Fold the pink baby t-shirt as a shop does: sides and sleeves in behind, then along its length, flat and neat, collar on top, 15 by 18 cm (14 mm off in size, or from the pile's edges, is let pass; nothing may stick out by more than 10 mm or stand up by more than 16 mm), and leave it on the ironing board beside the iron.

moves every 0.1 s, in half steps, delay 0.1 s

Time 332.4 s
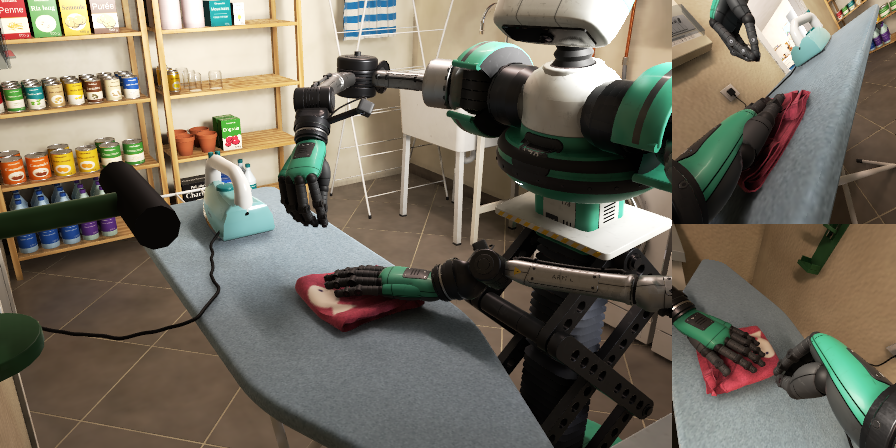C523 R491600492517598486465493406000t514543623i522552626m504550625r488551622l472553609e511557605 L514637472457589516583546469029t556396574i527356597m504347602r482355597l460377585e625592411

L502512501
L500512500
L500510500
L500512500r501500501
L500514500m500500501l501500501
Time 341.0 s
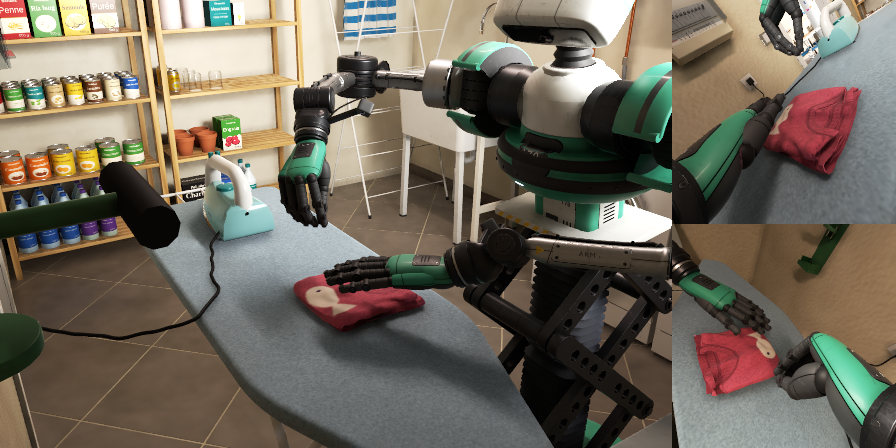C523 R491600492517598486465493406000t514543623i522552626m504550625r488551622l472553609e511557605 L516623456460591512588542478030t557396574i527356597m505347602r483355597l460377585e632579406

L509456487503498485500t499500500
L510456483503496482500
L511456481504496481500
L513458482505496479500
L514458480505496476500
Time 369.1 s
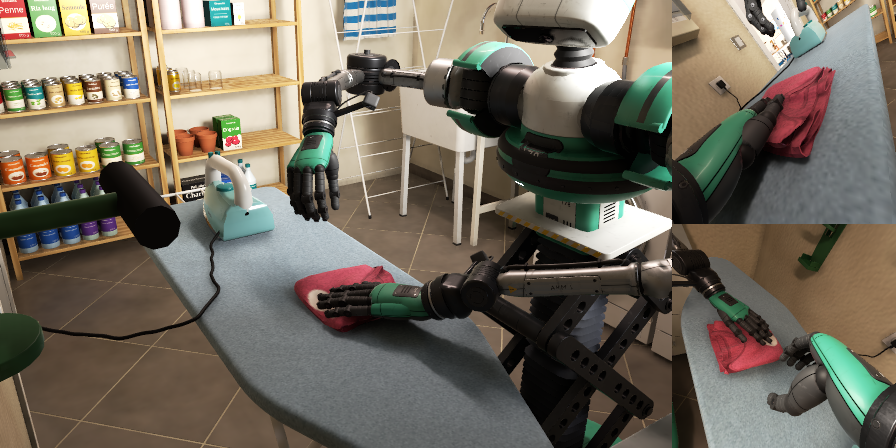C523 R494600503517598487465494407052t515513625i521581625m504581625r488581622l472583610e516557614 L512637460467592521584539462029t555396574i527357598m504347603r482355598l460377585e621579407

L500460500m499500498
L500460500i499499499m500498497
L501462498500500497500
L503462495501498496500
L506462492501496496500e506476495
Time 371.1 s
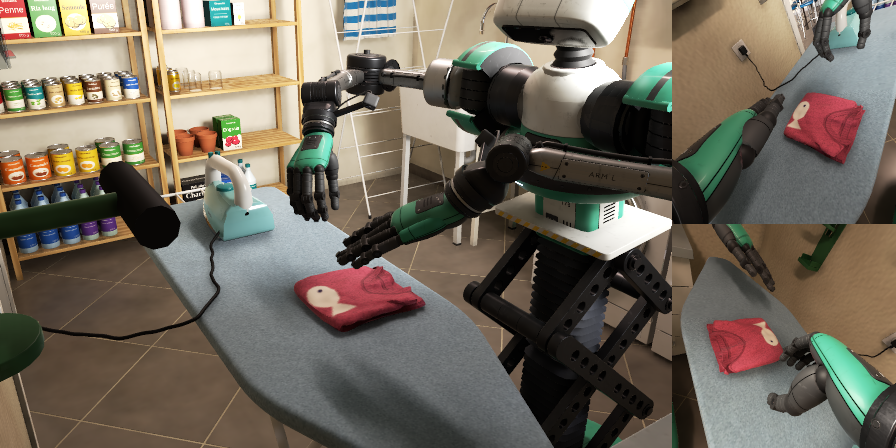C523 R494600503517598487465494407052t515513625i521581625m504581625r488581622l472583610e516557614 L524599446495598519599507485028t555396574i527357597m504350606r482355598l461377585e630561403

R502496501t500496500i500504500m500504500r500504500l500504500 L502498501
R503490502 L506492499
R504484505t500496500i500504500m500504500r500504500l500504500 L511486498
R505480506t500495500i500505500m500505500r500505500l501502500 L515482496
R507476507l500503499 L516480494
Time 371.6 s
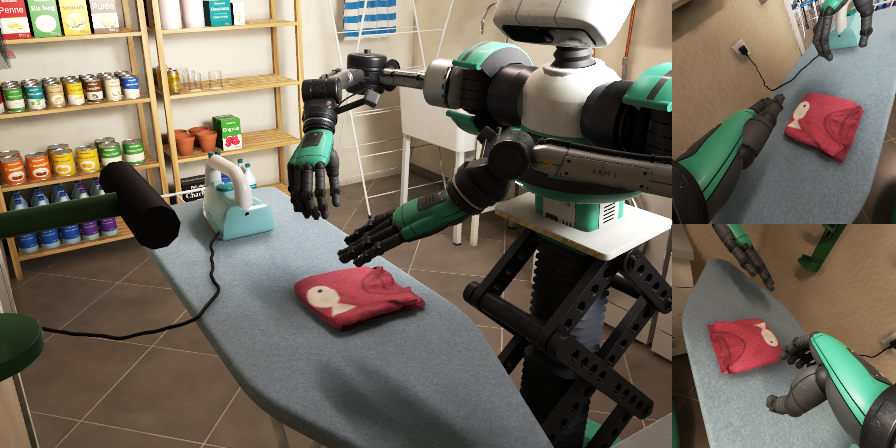C523 R494598504517598487465494407060t515510625i521584625m504585625r487585622l472587610e517557615 L525598446496598519599507485028t555396574i527357597m504350606r482355598l461377585e631561403

R507474507t500493500i500506500m500506500r500506500l500506498 L516478494
R507474507t500496500i500503500m500503500r500504500l500505498 L518476496
R509472509t500492500i500507500m500507500r500507500l500507497 L518474496
R509472509t500496500i500504500m500504500r500504500 L521474495
R509472509t500492500i500508500m500508500r500508500l500506497 L521474495
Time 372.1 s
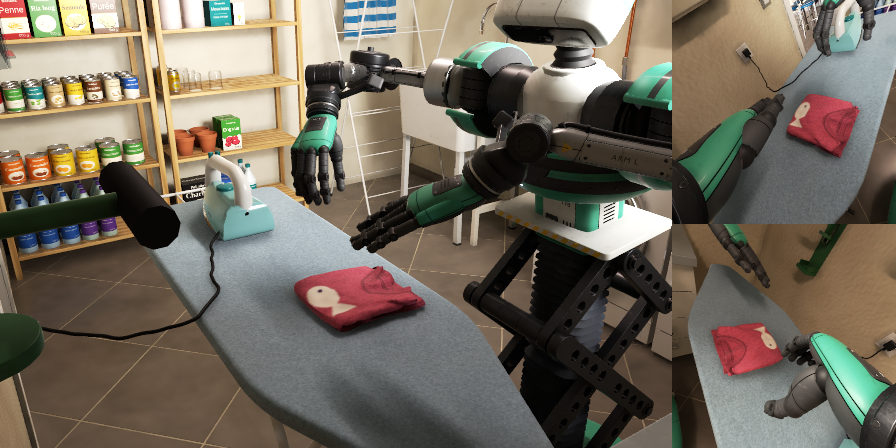C523 R496591506517598487465493407075t515502625i521592626m504592626r487593622l472593608e518556617 L530592445495598519599507485028t555396574i527357597m504350606r482355598l461377585e635559404

R507472507t500496500i500504500m500504500r500504500l500503499 L519476494
R507472507t500492499i500507499m500508500r500508500l500504498 L518476496
R507474507t500496499r500505500l500503498 L516476494
R507476507t500494499i500506499m500507500r500506500l500505497 L515478496
R507478507 L514482498
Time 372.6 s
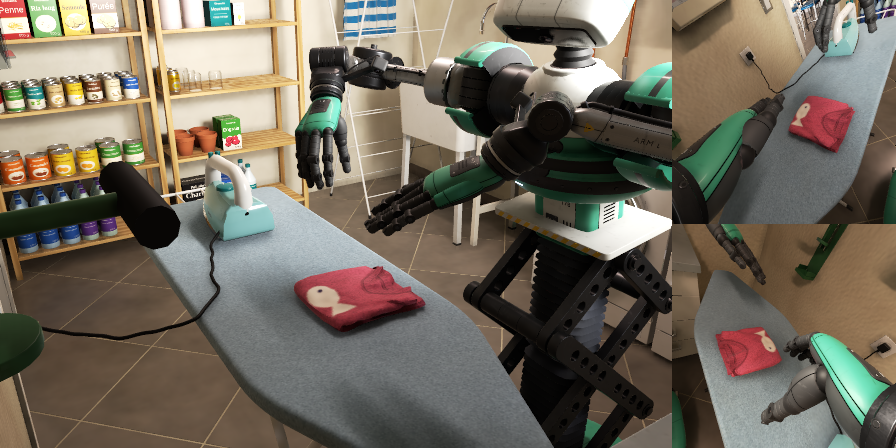C523 R498584508517598487465494407096t515491624i522602625m504603626r487603622l473598605e519554618 L535586443495598519599508485028t555396574i527357597m504350606r482355598l461377585e640558404

R505482506 L512484496
R503486502 L510488497
R502492501
L500498500
hold
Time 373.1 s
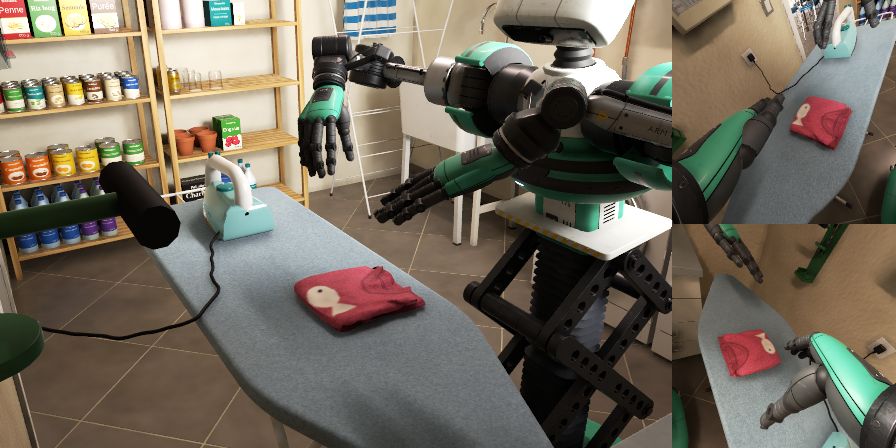C523 R499580509517598487465494407096t515488623i522606624m504607626r487607622l473602604e520554619 L538582443495598519599507485028t555396574i527357597m504350606r482355598l461377585e642557404

hold
hold
hold
hold
hold
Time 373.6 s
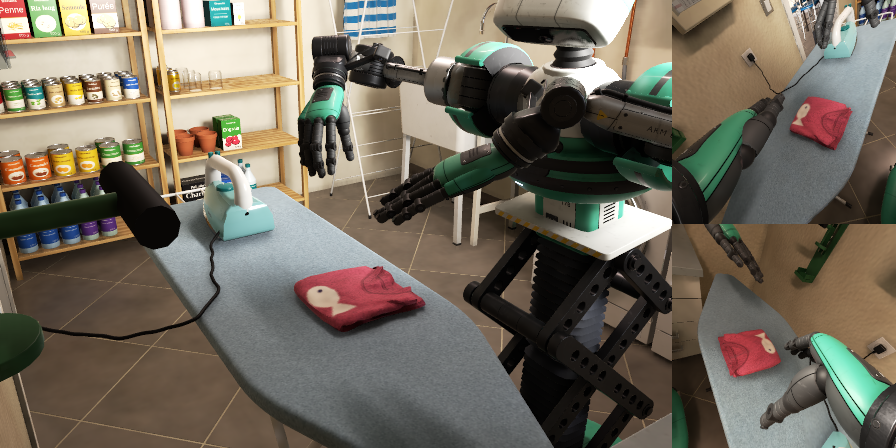C523 R499580509517598487465494407096t515488623i522606624m504607626r487607622l473602604e520554619 L538582443496598519599507485028t555396574i527357597m504350606r482355598l461377585e642557404

hold
hold
hold
hold
hold
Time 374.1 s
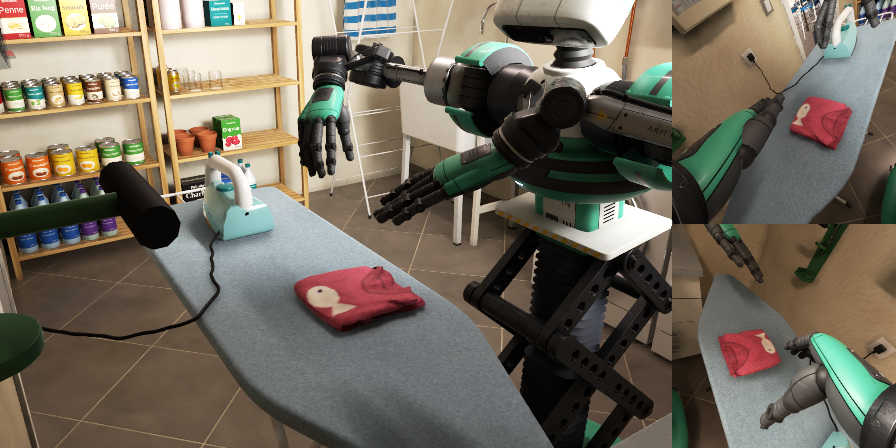C523 R499580509517598487465494407096t515488623i522606624m504607626r487607622l473602604e520554619 L538582443496598519599507485028t555396574i527357597m504350606r482355598l461377585e642557404

done
